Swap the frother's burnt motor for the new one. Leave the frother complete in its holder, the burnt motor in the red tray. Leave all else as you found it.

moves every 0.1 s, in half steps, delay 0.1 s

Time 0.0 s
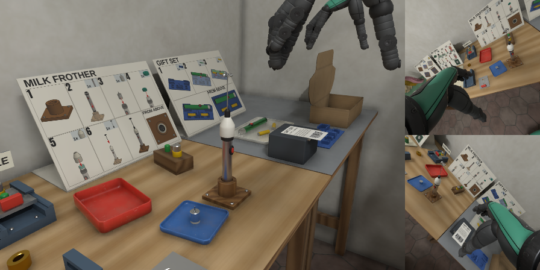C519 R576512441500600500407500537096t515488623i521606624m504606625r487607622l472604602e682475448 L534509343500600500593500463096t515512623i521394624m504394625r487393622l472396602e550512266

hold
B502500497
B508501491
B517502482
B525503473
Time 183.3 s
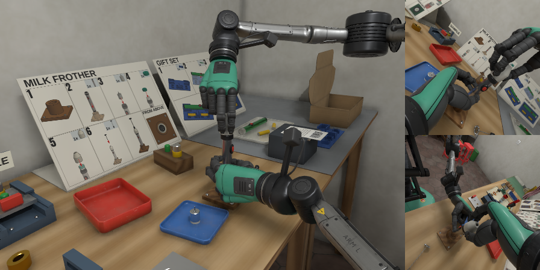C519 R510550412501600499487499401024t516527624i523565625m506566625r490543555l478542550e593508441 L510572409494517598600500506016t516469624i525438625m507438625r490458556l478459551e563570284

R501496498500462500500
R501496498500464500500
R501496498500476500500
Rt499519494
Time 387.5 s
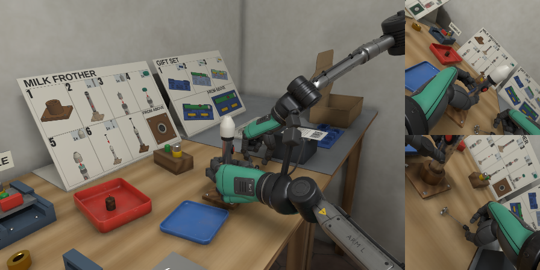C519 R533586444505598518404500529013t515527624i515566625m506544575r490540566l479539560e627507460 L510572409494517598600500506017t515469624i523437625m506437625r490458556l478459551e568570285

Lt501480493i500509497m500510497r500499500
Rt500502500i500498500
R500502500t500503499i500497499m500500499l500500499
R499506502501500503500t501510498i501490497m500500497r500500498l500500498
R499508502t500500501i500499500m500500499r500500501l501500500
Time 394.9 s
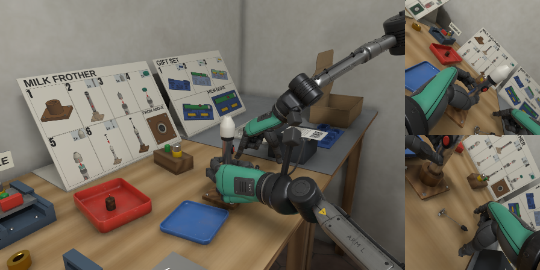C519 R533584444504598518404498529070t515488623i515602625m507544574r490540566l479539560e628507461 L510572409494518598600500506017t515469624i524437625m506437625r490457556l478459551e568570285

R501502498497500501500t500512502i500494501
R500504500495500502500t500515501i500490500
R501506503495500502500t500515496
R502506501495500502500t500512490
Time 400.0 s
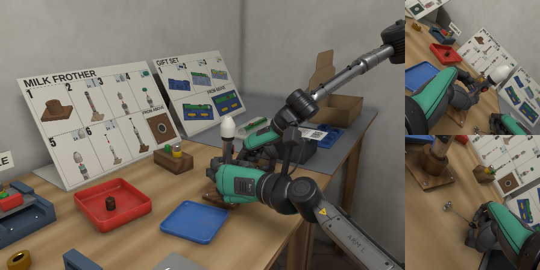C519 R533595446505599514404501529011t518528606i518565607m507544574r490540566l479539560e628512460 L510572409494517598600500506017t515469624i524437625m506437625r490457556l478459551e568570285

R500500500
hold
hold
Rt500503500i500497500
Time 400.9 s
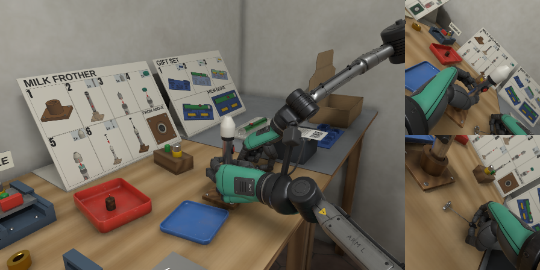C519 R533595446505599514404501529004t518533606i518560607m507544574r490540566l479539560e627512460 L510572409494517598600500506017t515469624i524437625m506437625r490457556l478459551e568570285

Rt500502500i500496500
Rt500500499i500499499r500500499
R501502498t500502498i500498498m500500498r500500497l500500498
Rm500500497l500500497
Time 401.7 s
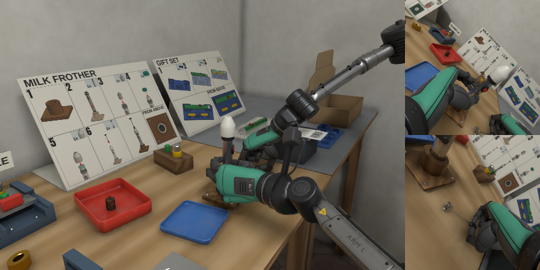C519 R533595446505599514404501529001t517534606i519557607m507544571r490540563l479539556e627512460 L510572409494518598600500506017t515469624i524437625m506437625r490457556l478459551e568570285

Rm500500497r500500497l501501498
hold
Rm500500497r500501498l500501498
hold
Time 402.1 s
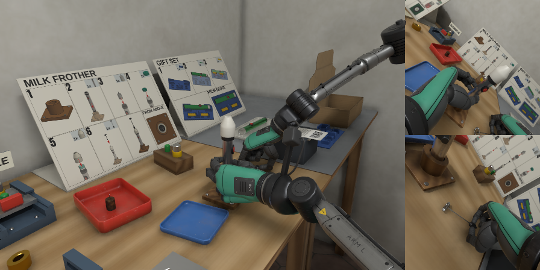C519 R533595446505599514404501529001t517534606i519557607m507544567r490540559l479540554e628512460 L510572409494517598600500506017t515469624i524437625m506437625r490457556l478459551e568570285

hold
Rr500501499
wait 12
R500502500t501504498i500496499r499501500
Rt501506497i500494498m500501499r499501499
Rl500501499
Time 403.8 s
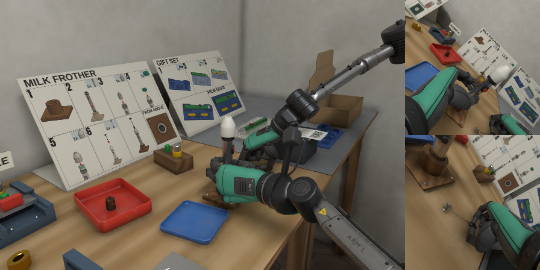C519 R533595446505599514404501529001t517534606i519557607m507544565r490542558l479541552e628512460 L510572409494517598600500506017t515469624i524437625m506437625r490457556l478459551e568570285

R502500501t501507497i501494498m500501498
R502498501r500501499
R502496501l500500499
R500492500
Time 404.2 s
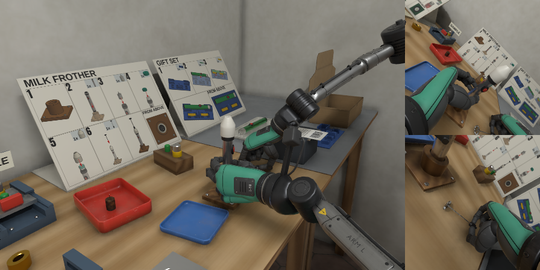C519 R533595446505599514404501529001t518535606i518557608m507545563r490542557l478542552e628512460 L510572409494517598600500506017t515469624i524437625m506437625r490457556l478459551e568570285

R500488500
R500484500
R501482498
R499480497
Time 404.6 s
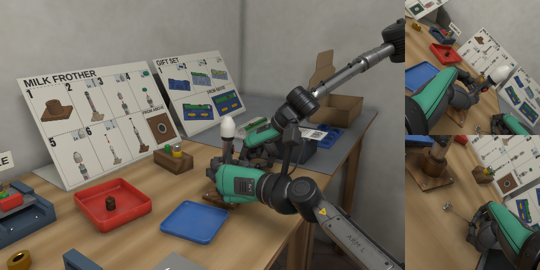C519 R534593446505599514404501529001t518535606i518557608m507545563r490543556l478542551e628511460 L510572409494517598600500506017t515469624i524437625m506437625r490457556l478459551e568570285

R498480499
R499480502
R502482501
R500488500
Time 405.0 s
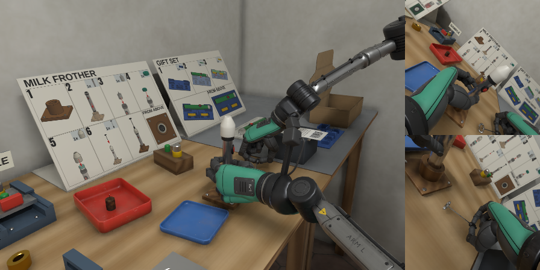C519 R533589446505599514404501529001t518535606i518557608m507545563r490543556l478542551e629510460 L510572409494517598600500506017t515469624i524437625m506437625r490457556l478459551e568570285

Ri502493496
hold
hold
R503486499496500503500
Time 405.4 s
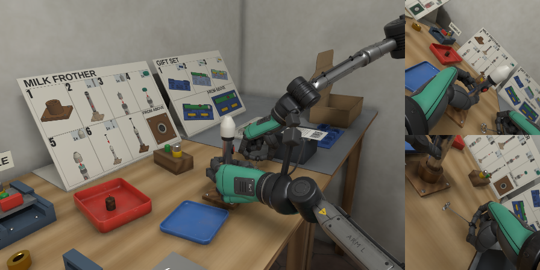C519 R533588446505599514404501529001t518535606i520557608m507545563r490543556l478542551e629509460 L510572409494517598600500506017t515469624i524437625m506437625r490457556l478459551e568570285

R502472501490502506500
R502462501487502507500
R502460501485502506500
R500458500484502507500
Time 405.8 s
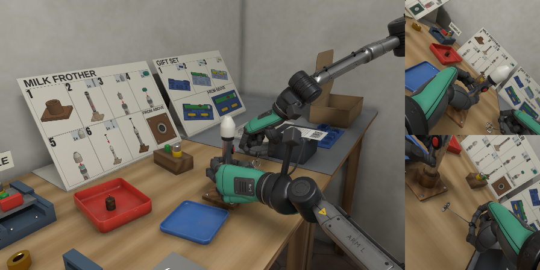C519 R533583446502600509405500530001t518535606i520557608m507545563r490543556l478542551e632508461 L510572409494517598600500506017t515469624i524437625m506437625r490457556l478459551e568570285

R500458500484502507500e520480505
R498458499483502509500
R499458497482502508500
R499458497480502507500
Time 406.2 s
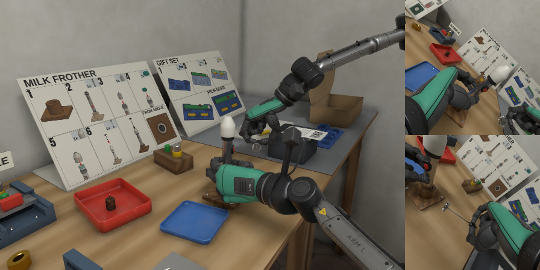C519 R533575445497600498405498532001t518535606i520557608m507545563r490543556l478542551e637505462 L510572409494517598600500506017t515469624i524437625m506437625r490457556l478459551e568570285

R499458497480504507500
R500458496479504509500
R499460493479504509500
R498462492478502511500
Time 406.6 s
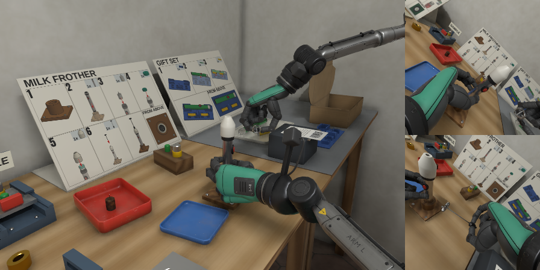C519 R533567444491598485406497534001t518535606i520557608m507545563r490543556l478542551e641503463 L510572409494517598600500506017t515469624i524437625m506437625r490457556l478459551e568570285

R496464491475502511500
R495466493475504511500
R493466492475504511500
R492466489473504512500
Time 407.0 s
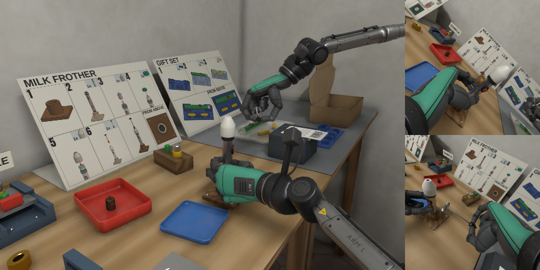C519 R532559442484594469407496537001t518535606i520557608m507545563r490543556l478542551e645503463 L510572409494517598600500506017t515469624i524437625m506437625r490457556l478459551e568570285

R492466491473504512500
R492468489473504512500
R492468486473504512500e507498499
R490472485473504512500
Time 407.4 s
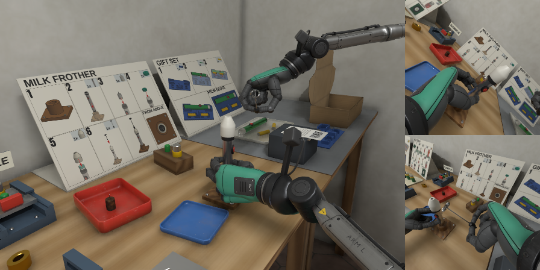C519 R530552439475585453409495540001t518535606i520557608m507545563r490543556l478542551e648503463 L510572409494517598600500506017t515469624i524437625m506437625r490457556l478459551e568570285

R486472483474504513500
R487476481473504512500t502506498i500493496
R488480480473502512500
R487482479473504512500
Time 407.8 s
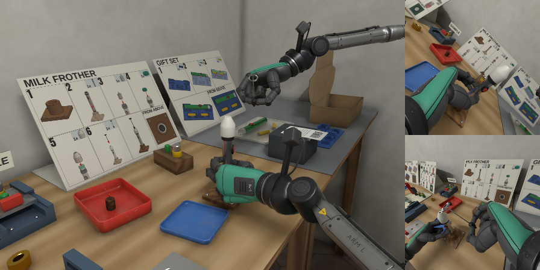C519 R527546435467572439410495543001t518535606i520557608m507545563r490543556l478542551e649504463 L510572409494517598600500506017t515469624i524437625m506437625r490457556l478459551e568570285

R486484476474504513500
R486486476474504513500
R484490475475504511500
R482490471475504511500
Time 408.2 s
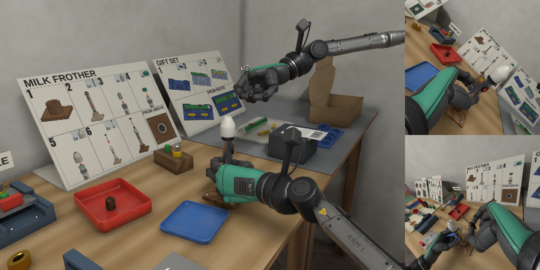C519 R524542430460557428412496546001t519535606i519556607m507545563r490543556l478542551e649507462 L510572409494518598600500506017t515469624i524437625m506437625r490457556l478459551e568570285

R479492468475502511500
R477492464476502510500
R475494463478504511500
R473494462478504511500
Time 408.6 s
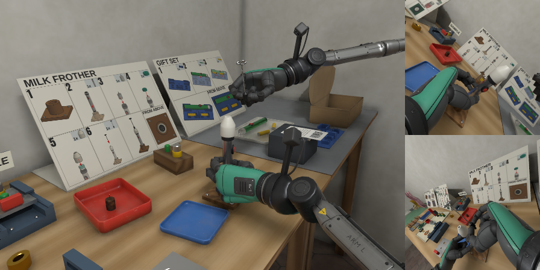C519 R520540424455541421413498549001t519535606i519556607m507545563r490543556l478542551e646512462 L510572409494518598600500506017t515469624i524437625m506437625r490457556l478459551e568570285

R475496463479504509500
R476498466481502510500
R477500467482502508500
R480504470485502506500
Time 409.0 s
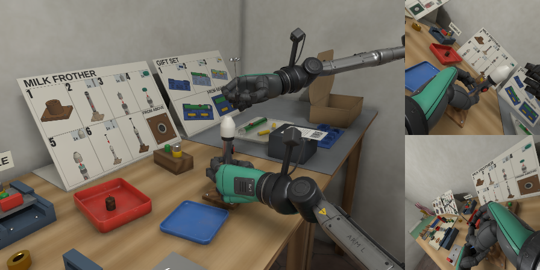C519 R514538416451526417414499551001t519535606i519556607m507545563r490543556l478542551e641518460 L510572409494518598600500506017t515469624i524437625m506437625r490457556l478459551e568570285

R482504471491502504500
R482510474494502503500
R483510477495502504500t499506497
R490508485
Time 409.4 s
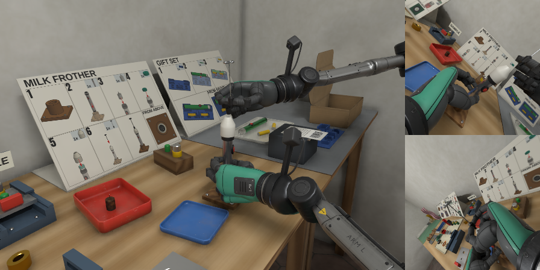C519 R510539411449518416414500552001t519535606i519556607m507545563r490543556l478542551e636522459 L510572409494518598600500506017t515469624i524437625m506437625r490457556l478459551e568570285

hold
hold
hold
R502502501
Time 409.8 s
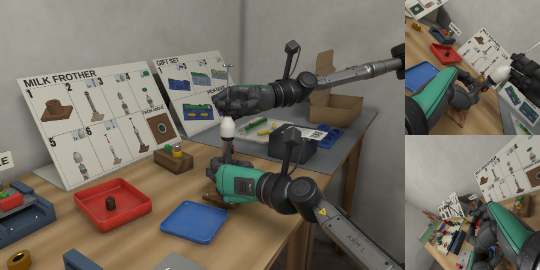C519 R509540409448516416415500552001t518535606i519557607m507545563r490543556l478542551e635523458 L510572409494517598600500506017t515469624i524437625m506437625r490457556l478459551e568570285

R499504502
R501506503
R501506503
R501506503
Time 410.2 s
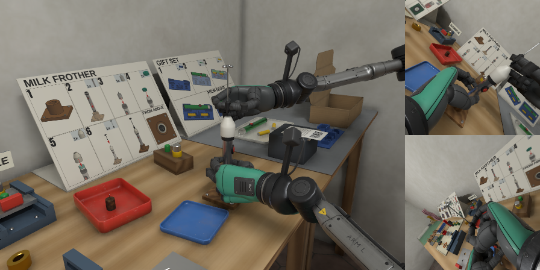C519 R509541409448516416415500552001t518535606i519557607m507545563r490543556l478542551e635525457 L510572409494517598600500506017t515469624i524437625m506437625r490457556l478459551e568570285

R501506503
R501506503
R501506503
hold
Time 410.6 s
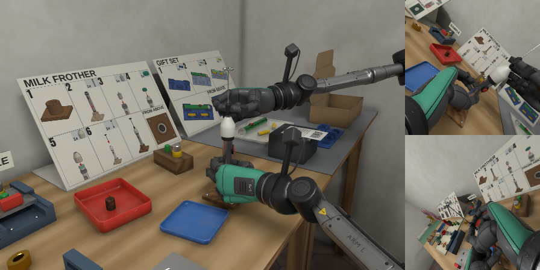C519 R509543410448516416415500552001t518535606i519557607m507545563r490543556l478542551e636528457 L510572409494518598600500506017t515469624i524437625m506437625r490457556l478459551e568570285

hold
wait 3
R499500497
hold
hold
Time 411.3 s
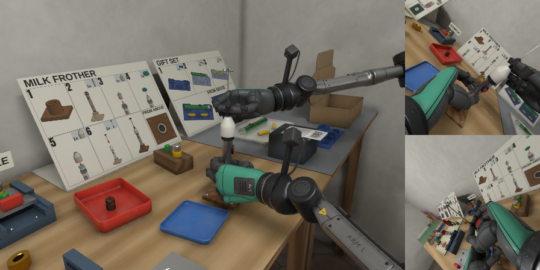C519 R509543410448516416415500552001t518535606i519557607m507545563r490543556l478542551e636528456 L510572409494518598600500506017t515469624i524437625m506437625r490457556l478459551e568570285

hold
hold
R502502501
hold
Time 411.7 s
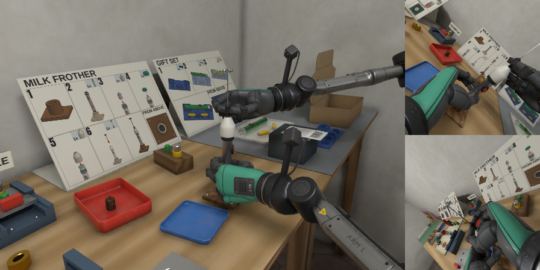C519 R509543410448516416415500552001t518535606i519557607m507545563r490543556l478542551e636528456 L510572409494517598600500506017t515469624i524437625m506437625r490457556l478459551e568570285

R502504501
hold
R500504500
hold
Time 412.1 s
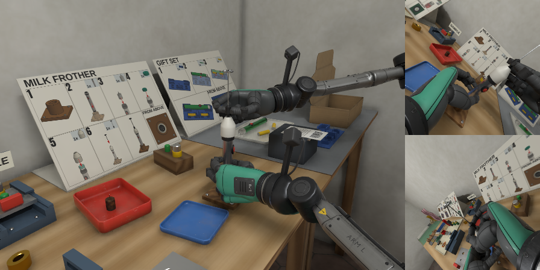C519 R509543410448516416415500552001t518535606i519557607m507545563r490543556l478542551e636529456 L510572409494517598600500506017t515469624i524437625m506437625r490457556l478459551e568570286

R500504500
R501506498
hold
R500500500
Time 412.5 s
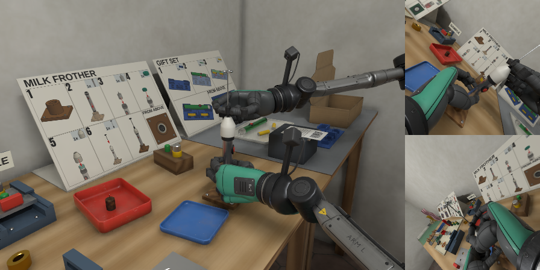C519 R509544410448516416415500552001t518534606i519557607m507545563r490543556l478542551e636530455 L510572409494517598600500506017t515469624i524437625m506437625r490457556l478459551e568570286

hold
hold
hold
hold
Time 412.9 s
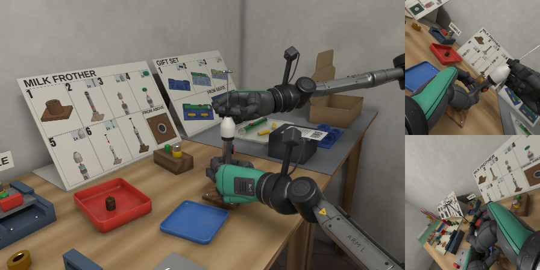C519 R509544410448516416415500552001t518534606i519557607m507545563r490543556l478542551e636530456 L510572409494517598600500506017t515469624i524437625m506437625r490457556l478459551e568570285

Lt503480493
Rt499507497i502492495
R501500498t500512495i503488493m500500501
R502500497t500513494i503487492
hold
Ri503486491m500500499
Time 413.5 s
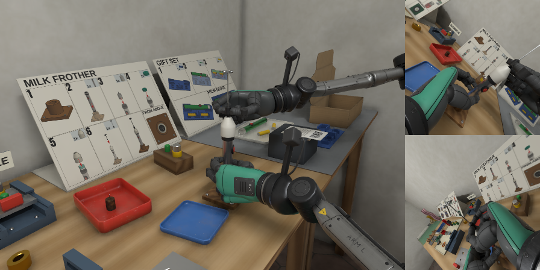C519 R509544410448516416415500552001t518535606i518557607m507545563r490543556l478542551e636529456 L510572409494518598600500506017t515469624i524437625m506437625r490457556l478459551e568570285

Rt500513494
hold
hold
hold
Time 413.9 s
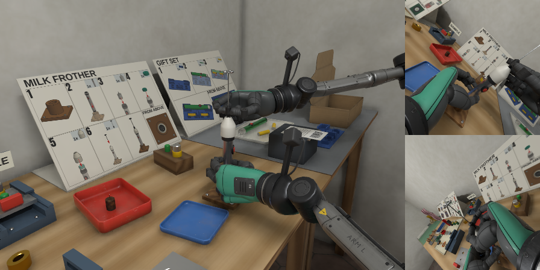C519 R509544410448516416415500552000t518535606i519557608m507545562r490543556l478542551e636529456 L510572409494517598600500506017t515469624i524437625m506437625r490457556l478459551e568570285

R501502498
R499502497
R498504499
hold
R500506500
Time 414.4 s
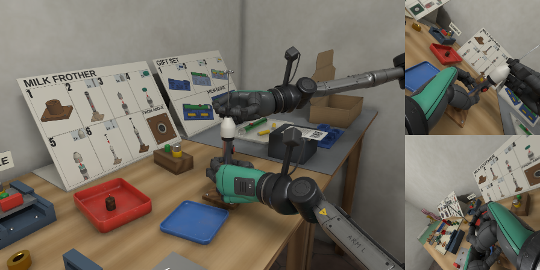C519 R509544409448516416415500552000t518535606i519557608m507545562r490543556l478542551e636530456 L510572409494518598600500506017t515469624i524437625m506437625r490457556l478459551e568570285

hold
R501508498
hold
R501508498
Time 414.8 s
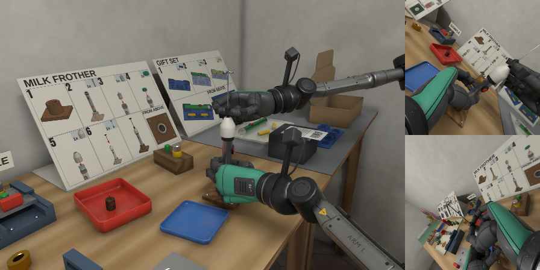C519 R509544409448516416415500552000t518535606i519557608m507545562r490543556l478542551e636530455 L510572409494517598600500506017t515469624i524437625m506437625r490457556l478459551e568570285

R500508500
hold
R500508500
R501510498
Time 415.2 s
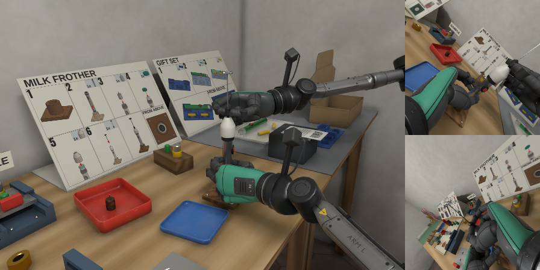C519 R509544409448516416415500552000t518535606i519557608m507545562r490543556l478542551e636531455 L510572409494517598600500506017t515469624i524437625m506437625r490457556l478459551e568570286

hold
R501510498
hold
hold
Rt500517491i503482488
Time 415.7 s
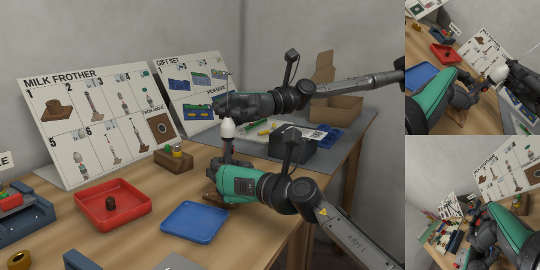C519 R509545409448516416415499552000t519535606i519556608m507545562r490543556l478542551e636531455 L510572409494517598600500506017t515469624i524437625m506437625r490457556l478459551e568570286

Rt501518490i504481487
Ri504481486
hold
hold
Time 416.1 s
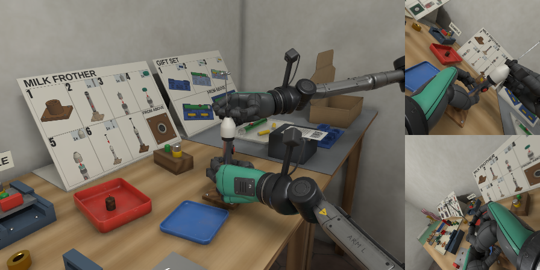C519 R509545409448516416415499552000t519536606i519556608m507545562r490543556l478542551e636531455 L510572409494517598600500506017t515469624i524437625m506437625r490457556l478459551e568570285

R500508500
hold
R502510501
R503510499
hold
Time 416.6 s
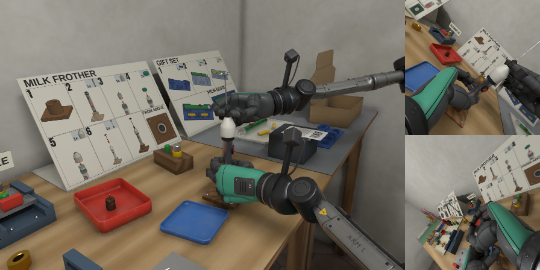C519 R509545410448516416415499552000t519536606i519556608m507545562r490543556l478542551e636532455 L510572409494517598600500506017t515469624i524437625m506437625r490457556l478459551e568570285

R501510498
hold
hold
R502512501
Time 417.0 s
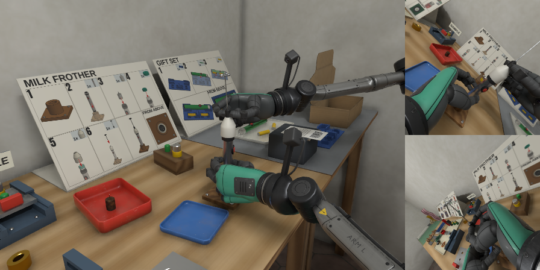C519 R509546409448516416415499552000t519536606i519556608m507545562r490543556l478542551e636532454 L510572409494517598600500506017t515469624i524437625m506437625r490457556l478459551e568570285

hold
hold
R501512498
R501514498
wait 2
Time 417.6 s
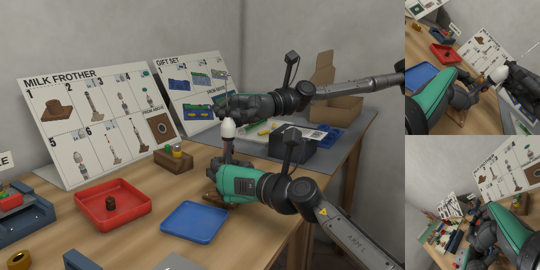C519 R509546410448516416415499552000t519536606i519556608m507545562r490543556l478542551e636533454 L510572409494517598600500506017t515469624i523437625m506437625r490457556l478459551e568570286

R500512500
Rt499516492i504483488
R500510500t498514493i503484489
R501508498t498513494i503485490
R501506498t498512494i503486490
R501504498t498511495
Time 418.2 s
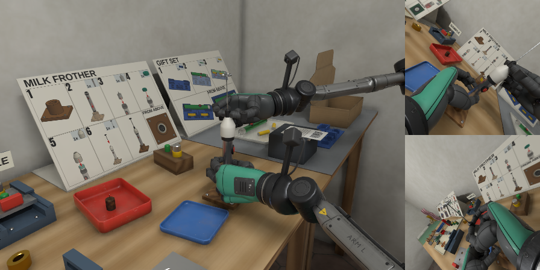C519 R509546410448516416415499552000t519535606i519556608m507545562r490543556l478542551e636533454 L510572409494517598600500506017t515469624i524437625m506437625r490457556l478459551e568570286

R500502500i502487491
R500500500
Rt499510495
R503498499
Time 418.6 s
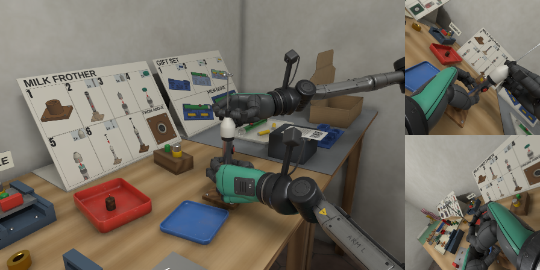C519 R509545410448516416415500552001t518535606i519556608m507545562r490543556l478542551e636532455 L510572409494517598600500506017t515469624i524437625m506437625r490457556l478459551e568570285

R503498499
R501496498
hold
hold
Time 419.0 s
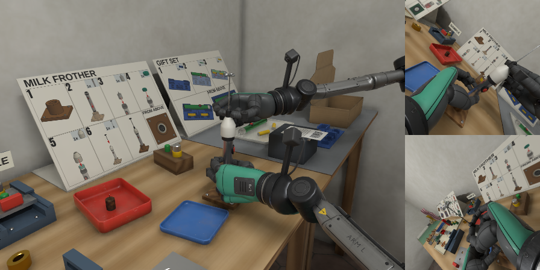C519 R509545410448516416415500552001t517535606i519556608m507545562r490543556l478542551e636531455 L510572409494517598600500506017t515469624i524437625m506437625r490457556l478459551e568570285

hold
R500498500
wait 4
R500498500
hold
R500496500
hold
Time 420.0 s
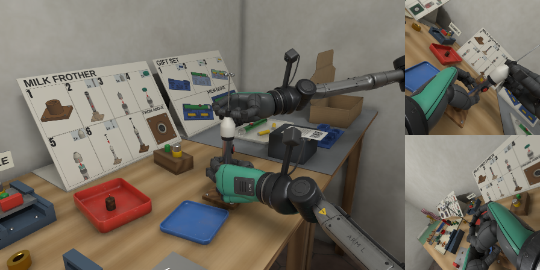C519 R509545409448516416415500552001t517535606i519556608m507545562r490543556l478542551e636531455 L510572409494517598600500506017t515469624i524437625m506437625r490457556l478459551e568570285

hold
Lt501480493
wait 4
Rt501505498i501493496
Rt501500500i500499500
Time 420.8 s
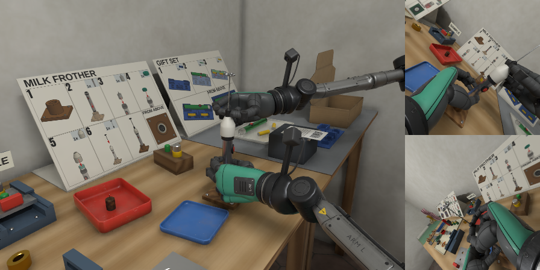C519 R509545409448516416415500552001t517535606i519556608m507545562r490543556l478542551e636531455 L510572409494517598600500506017t515469624i524437625m506437625r490457556l478459551e568570285

Rt500499500i500501500
R500500500t500499500i500502500
Rt500498499i500502499
Rt500497500i500502499
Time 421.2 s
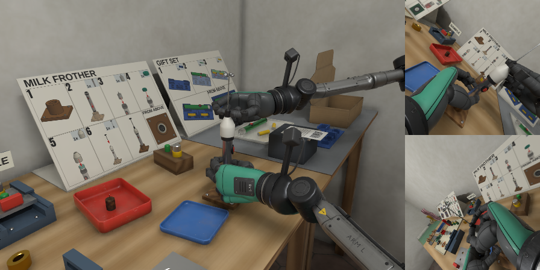C519 R509545410448516416415500552003t517534607i519558608m507545562r490543556l478542551e636531455 L510572409494518598600500506017t515469624i524437625m506437625r490457556l478459551e568570285

R502500501t500491500i499510499m500499504r500498503l501499503
Rt500488501i498514500m500498507r500497504l500499503
R503498504t500491501i498511500m500499508r500498507l501498506
R504496505t500496500m499499507l500499504
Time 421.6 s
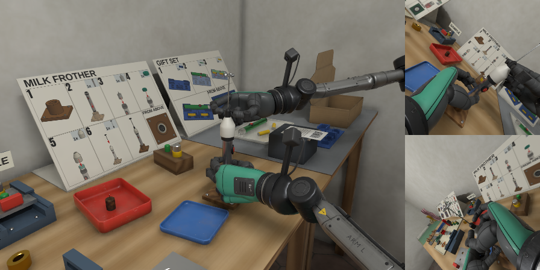C519 R509545410448516416415500552015t516525606i518567607m507544566r490541559l478541553e636531455 L510572409494518598600500506017t515469624i524437625m506437625r490457556l478459551e568570285

R507496508m499500505r500500504l500500503
R508496511l500500502
R510496515r500500502
R513494519m500500501r500500502
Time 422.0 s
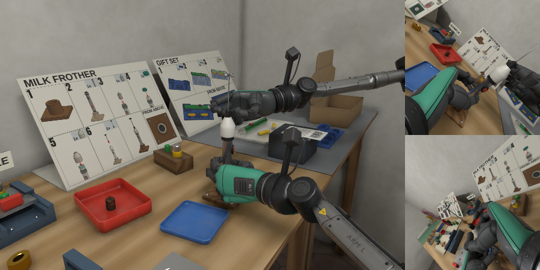C519 R510544411448516416415500552021t517521607i517572607m506543573r490540564l478540557e638531455 L510572409494517598600500506017t515469624i524437625m506437625r490457556l478459551e568570285

R518492526l501500501
R520488534
R527486542
R531484547l500499501
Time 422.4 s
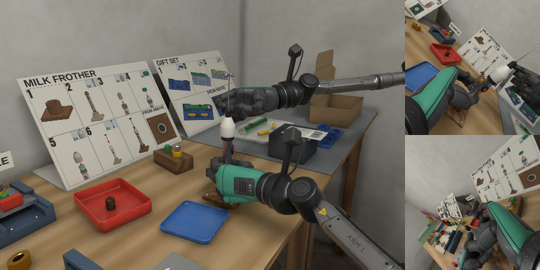C519 R513543416448516416415500552021t517521607i517572607m506543574r490540566l479540559e642533454 L510572409494517598600500506017t515469624i524437625m506437625r490457556l478459551e568570285

R534484554
R536484555
R535486556
R535488556e530492501
